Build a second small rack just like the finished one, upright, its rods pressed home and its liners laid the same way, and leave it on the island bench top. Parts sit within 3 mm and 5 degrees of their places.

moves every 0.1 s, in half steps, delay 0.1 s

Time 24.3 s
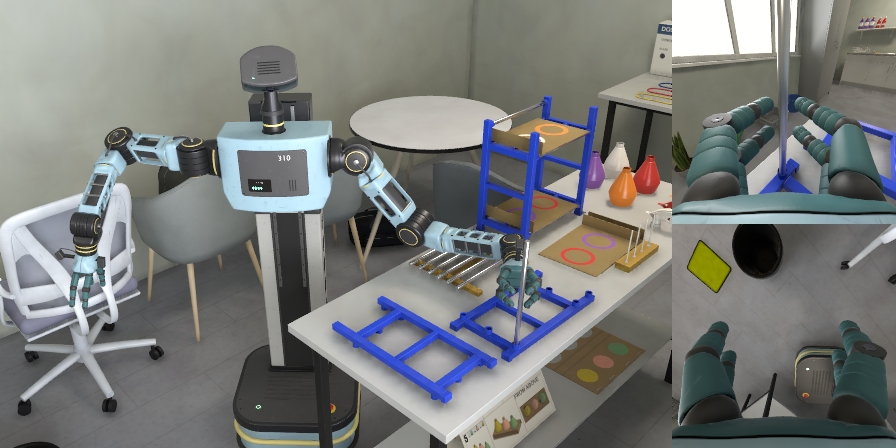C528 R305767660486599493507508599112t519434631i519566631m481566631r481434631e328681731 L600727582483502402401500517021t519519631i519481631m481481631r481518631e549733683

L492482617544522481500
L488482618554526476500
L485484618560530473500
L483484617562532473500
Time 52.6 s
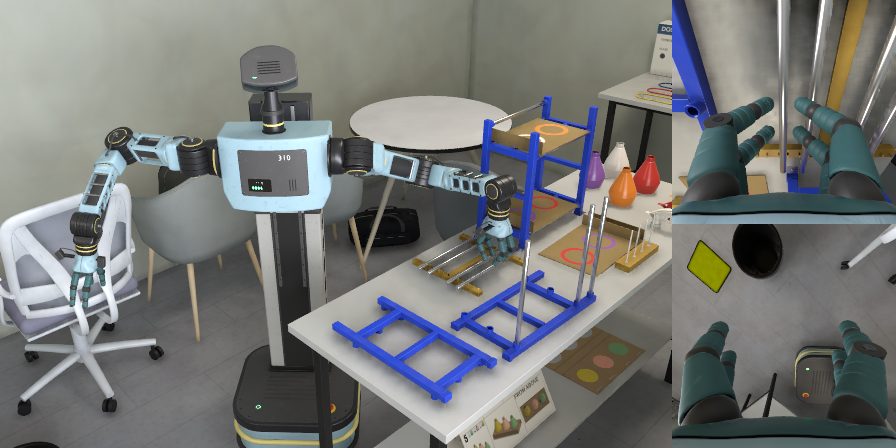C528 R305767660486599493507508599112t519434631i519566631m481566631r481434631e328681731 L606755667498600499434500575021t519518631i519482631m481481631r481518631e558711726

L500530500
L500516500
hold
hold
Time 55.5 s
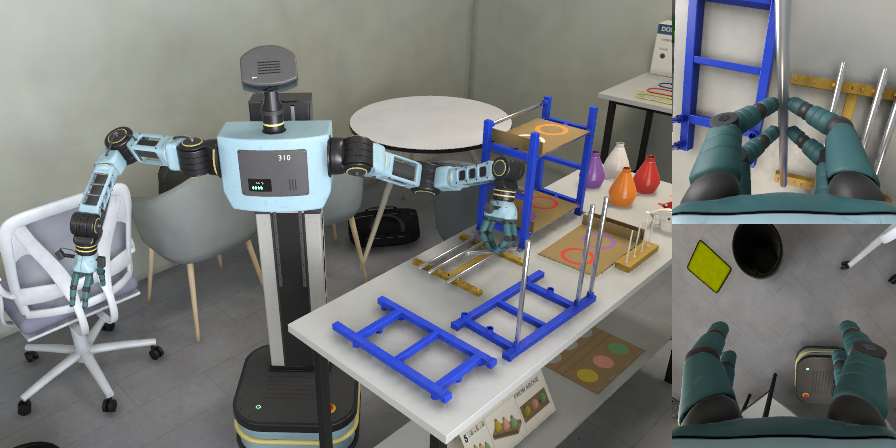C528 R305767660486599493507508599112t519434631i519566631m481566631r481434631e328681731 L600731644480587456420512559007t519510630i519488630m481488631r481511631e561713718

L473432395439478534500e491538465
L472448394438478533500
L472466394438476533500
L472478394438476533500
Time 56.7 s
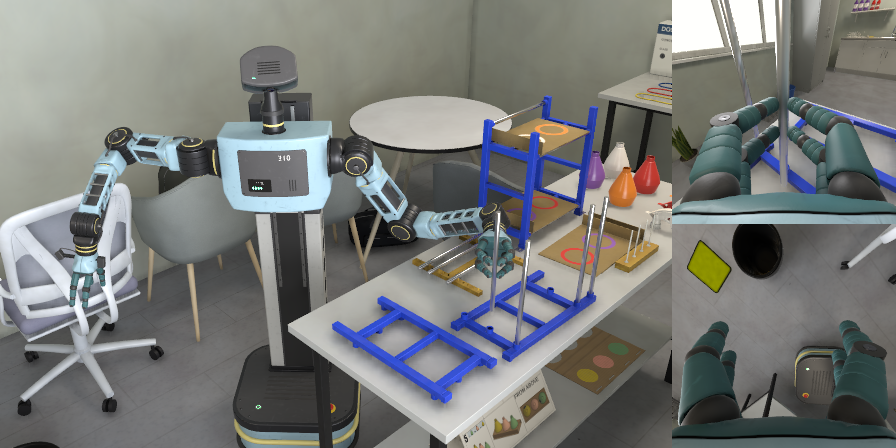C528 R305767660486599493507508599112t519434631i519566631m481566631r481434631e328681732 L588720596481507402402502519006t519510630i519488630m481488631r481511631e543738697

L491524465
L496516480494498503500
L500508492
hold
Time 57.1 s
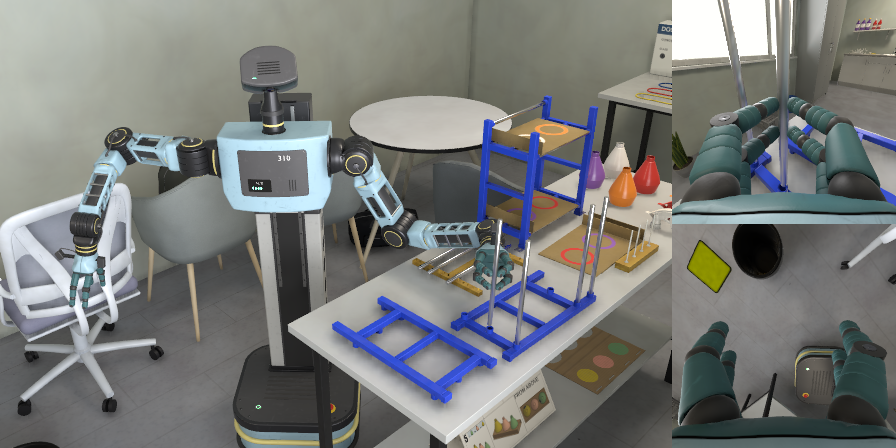C528 R305767660486599493507508599112t519434631i519566631m481566631r481434631e328681732 L587723590484499401401499516006t519510630i519488630m481488631r481511631e538741692

Lt500493497m500515493
hold
hold
L500500503
L502502504500500497500
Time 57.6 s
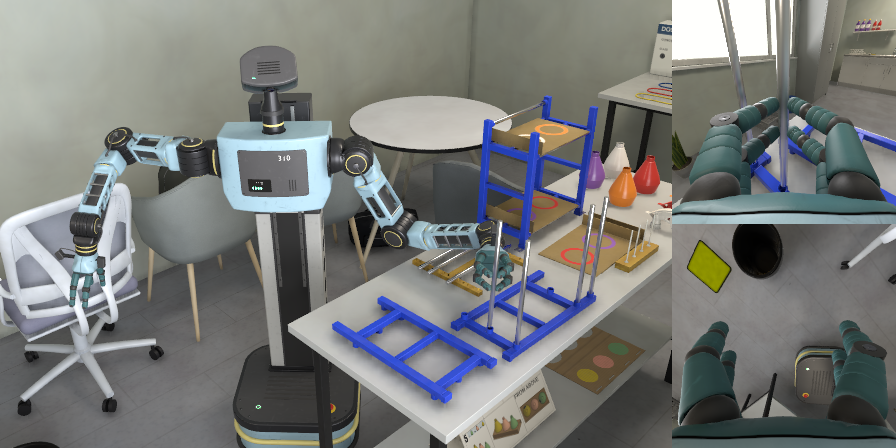C528 R305767660486599493507508599112t519434631i519566631m481566631r481434631e328681732 L587723590484499401401499516007t519510630i519488630m481488631r481511631e538741692

L503506506
L502510504
L502512504
L501514501
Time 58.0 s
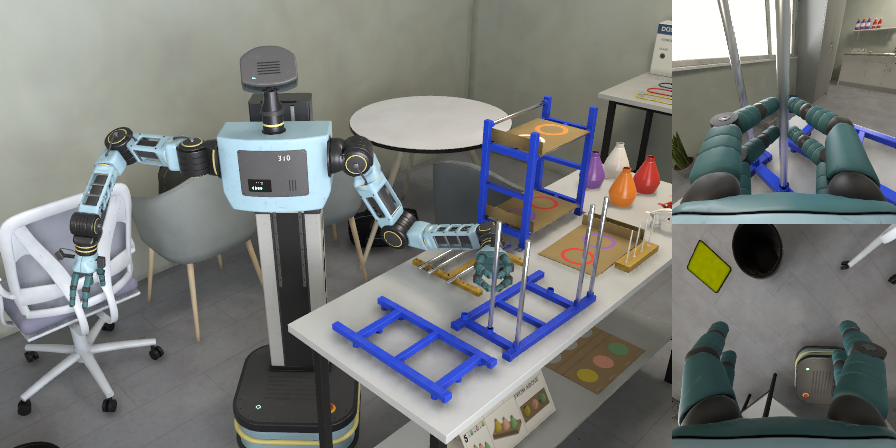C528 R305767660486599493507508599112t519434631i519566631m481566631r481434631e328681732 L587725591484499401401500516007t519510630i519488630m481488631r481511631e538742692

L501514501
L501514501
L501514501
L501512501
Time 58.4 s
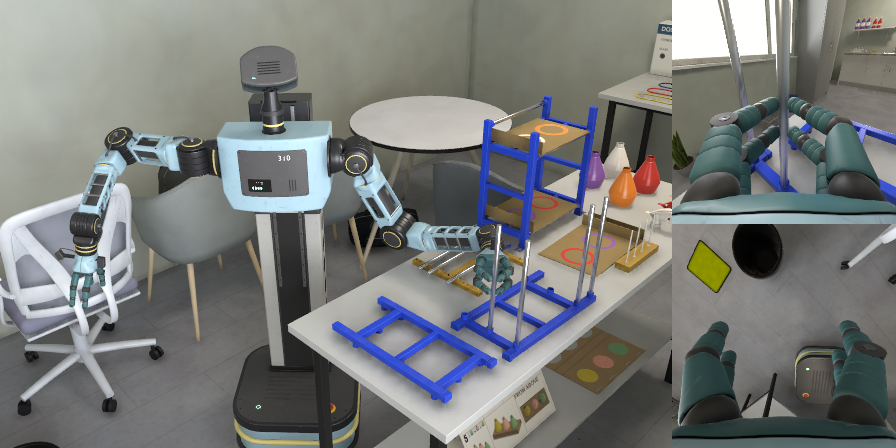C528 R305767660486599493507508599112t519434631i519566631m481566631r481434631e328681732 L587727591484499401401500516007t519510630i519488630m481488631r481511631e537742692

L500510500
L500510500
L499510501
L500510503
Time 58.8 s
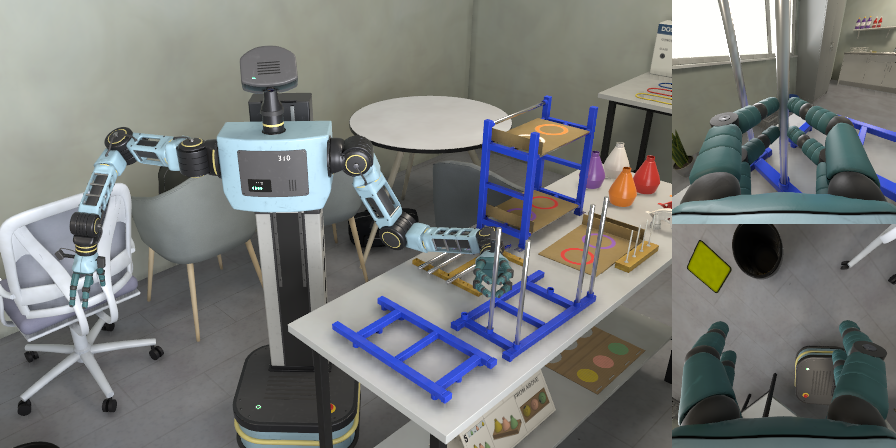C528 R305767660486599493507508599112t519434631i519566631m481566631r481434631e328681731 L587728591484499401401501516007t519510630i519488630m481488631r481511631e537742692

L501512501
L501500501
hold
hold
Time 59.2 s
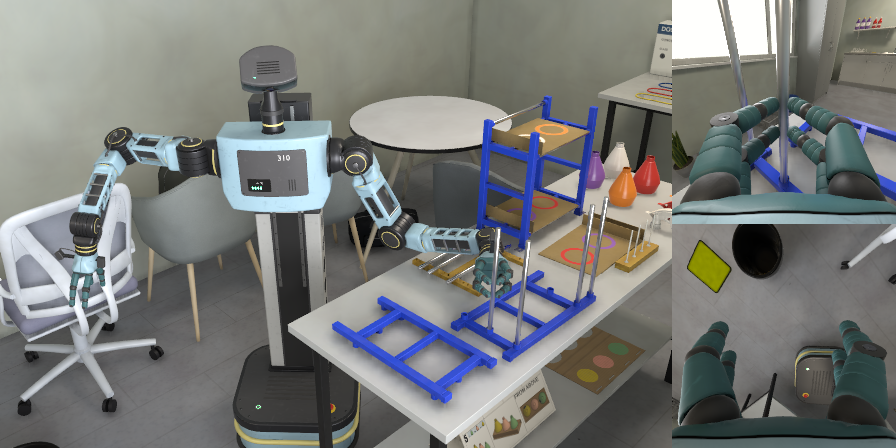C528 R305767660486599493507508599112t519434631i519566631m481566631r481434631e328681731 L587729591484499401401501516006t519510630i519488630m481488631r481511631e537742692

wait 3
Lt500495498i500510496m500510495r500490495
Lt500499500i500503499m500503499r500497499
Lt500501500i500499500m500499500r500501500
Lt500503500i500496500m500497500r500503500
Lt500505500i500494500m500495500r500506500
Lt500506500i500494500m500494500r500506500
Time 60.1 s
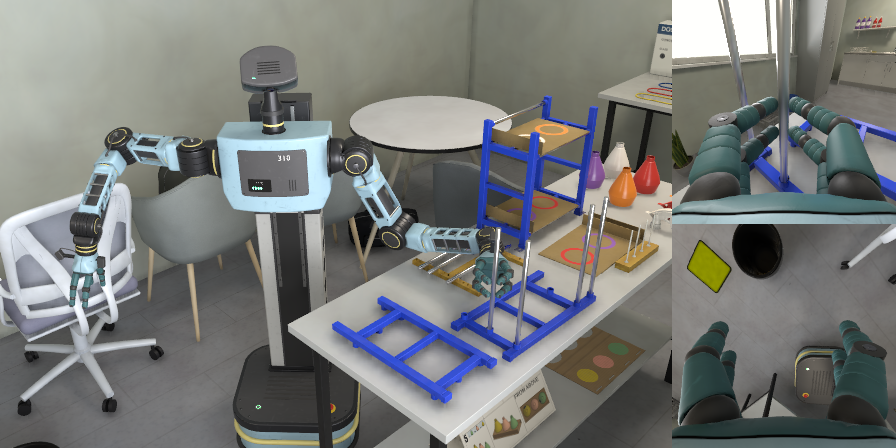C528 R305767660486599493507508599112t519434631i519566631m481566631r481434631e328681732 L587729591484499401401500516013t519514631i519485631m481486631r481514631e537742692

Li500497500m500496500
L500498500r500502500
L500498503
L502496515
L506494529501500499500
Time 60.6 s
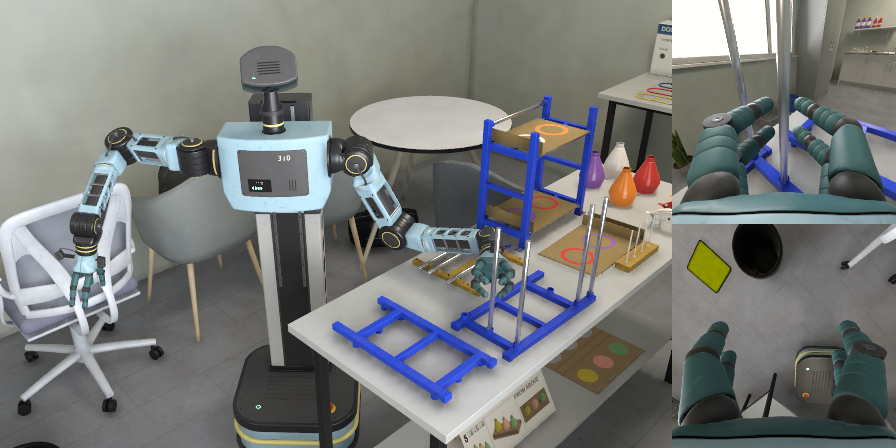C528 R305767660486599493507508599112t519434631i519566631m481566631r481434631e328681732 L587729591484499401401500516021t519518631i519481631m481482631r481518631e537742692

L507488546507502495500
L508484553517508491500
L507482546530514484500
L506480532544518478500
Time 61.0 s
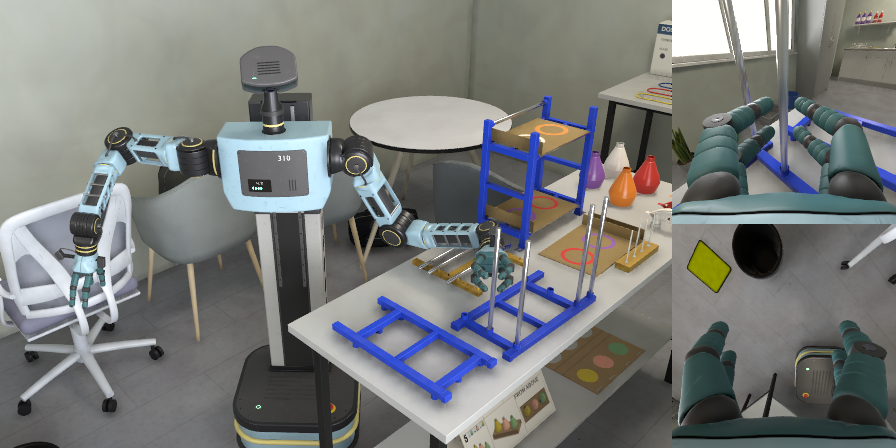C528 R305767660486599493507508599112t519434631i519566631m481566631r481434631e328681731 L588727598482505402402503518021t519518631i519481631m481482631r481518631e540740698

L504480520553522475500
L502480518557522473500
L500488535557522470500
L499498561555522472500
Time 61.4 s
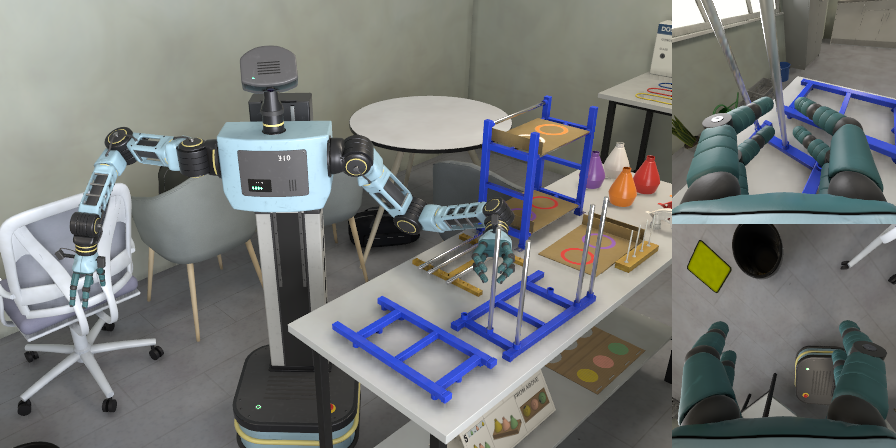C528 R305767660486599493507508599112t519434631i519566631m481566631r481434631e328681731 L588725601475531408405509529021t519518631i519481631m481482631r481518631e550733701

L499512596552522472500
L498524625551520473500
L500532643550520472500
L501536651550520472500
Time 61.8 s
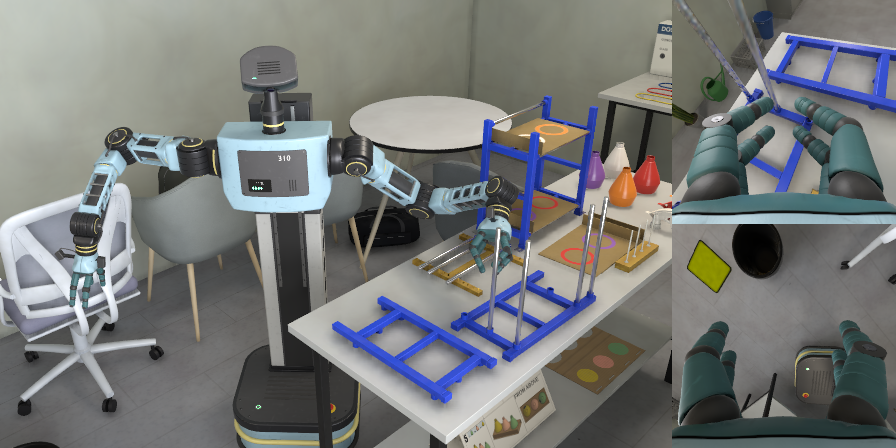C528 R305767660486599493507508599112t519434631i519566631m481566631r481434631e328681732 L588727617473563427411513545021t519518631i519481631m481482631r481518631e557724711

L499538653551520473500
L498538654551520473500e481470577
L496538653551520473500e476468581
L496538653550520475500e470466581
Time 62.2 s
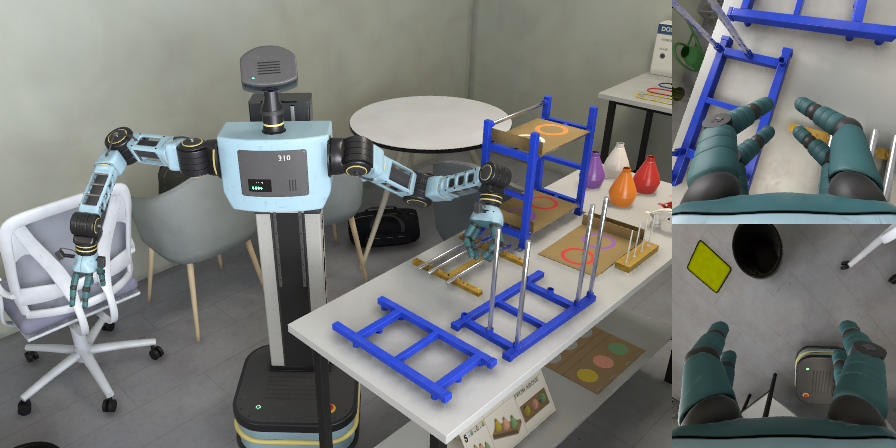C528 R305767660486599493507508599112t519434631i519566631m481566631r481434631e328681732 L588734642478584450419513557021t519518631i519481631m481482631r481518631e554719723

L496540653550518475500
L498540654550518475500
L498540652550518475500
L496538645547518475500
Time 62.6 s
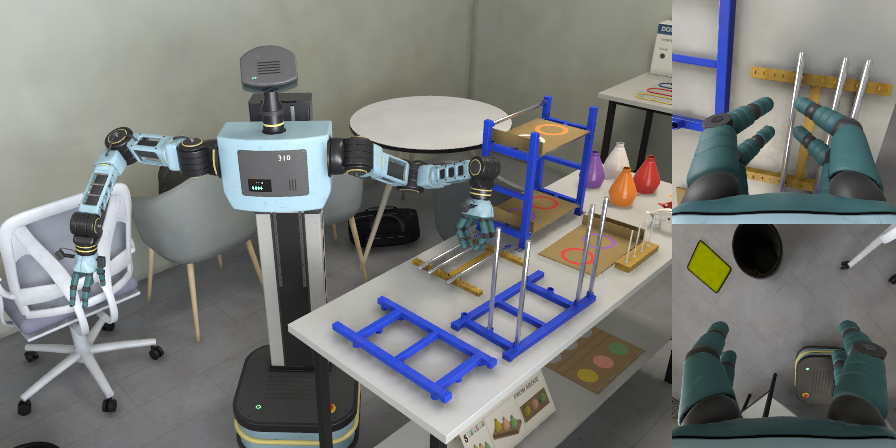C528 R305767660486599493507508599112t519434631i519566631m481566631r481434631e328681732 L588740664486595472426509566021t519518631i519481631m481482631r481518631e549716733

L497530616540516480500
L497522584529512486500
L498514550518506492500
hold
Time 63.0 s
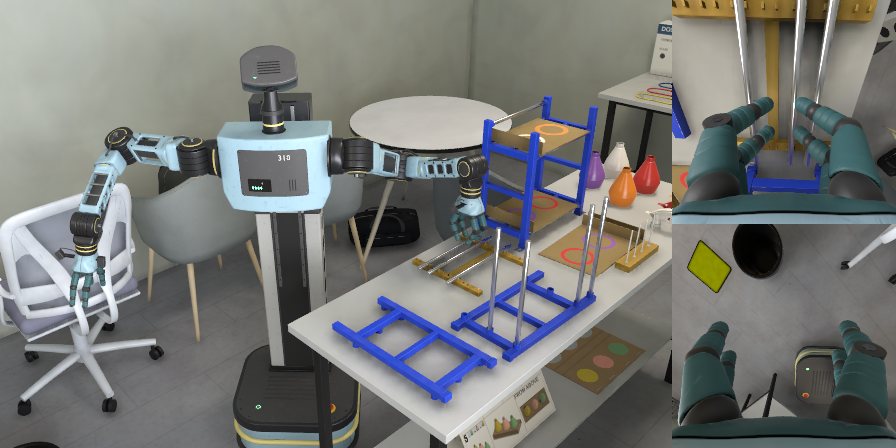C528 R305767660486599493507508599112t519434631i519566631m481566631r481434631e328681732 L588745684497600495432502574021t519518631i519481631m481482631r481518631e541711742

hold
hold
hold
hold
hold
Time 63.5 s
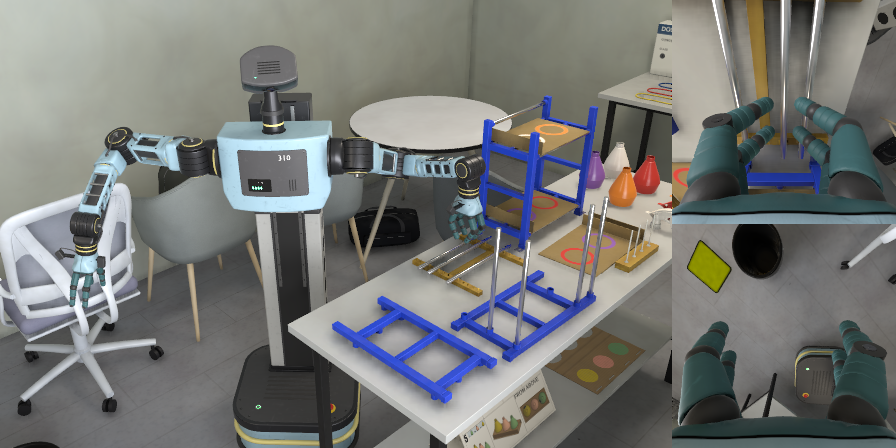C528 R305767660486599493507508599112t519434631i519566631m481566631r481434631e328681731 L588746688499600499433500574021t519518631i519481631m481482631r481518631e540710744

L500502497
L501502496
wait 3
L500502500
L500510500
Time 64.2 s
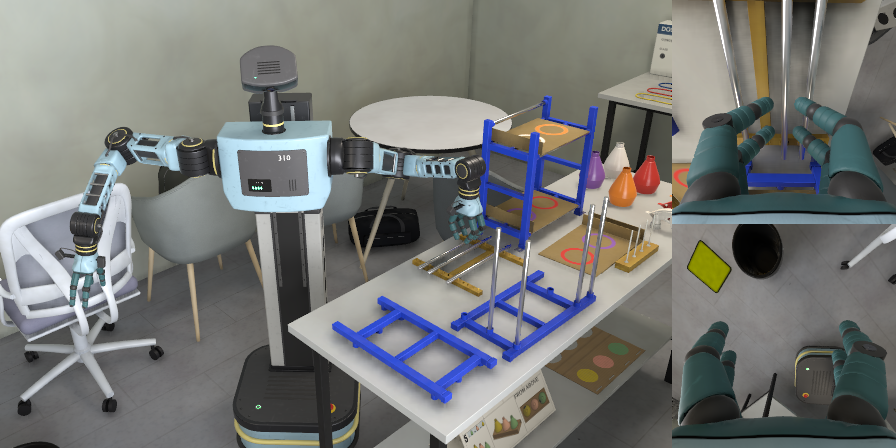C528 R305767660486599493507508599112t519434631i519566631m481566631r481434631e328681731 L588746687499600499433500574021t519518631i519481631m481482631r481518631e540710744

L499520501500502500500
L500538503
L500552503e481522497
L500558503e477536490
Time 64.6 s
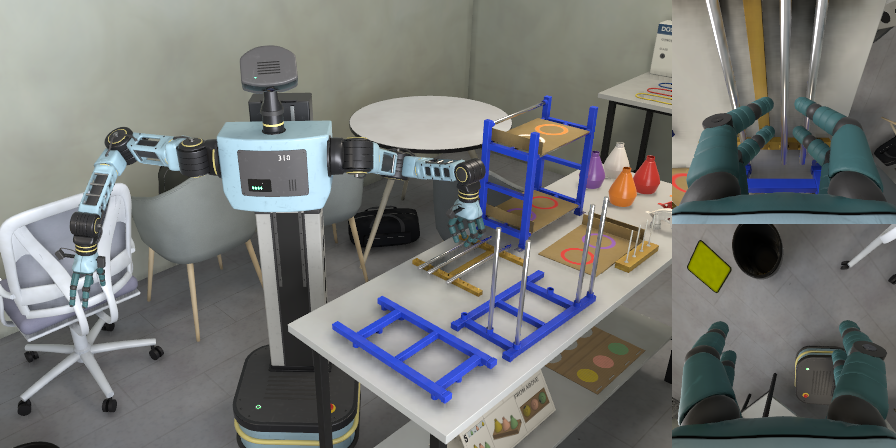C528 R305767660486599493507508599112t519434631i519566631m481566631r481434631e328681731 L588751688499600499434500575021t519518631i519481631m481482631r481518631e538712744

L500556500e478534491
L500544500e484524494
L500530500
L500516500
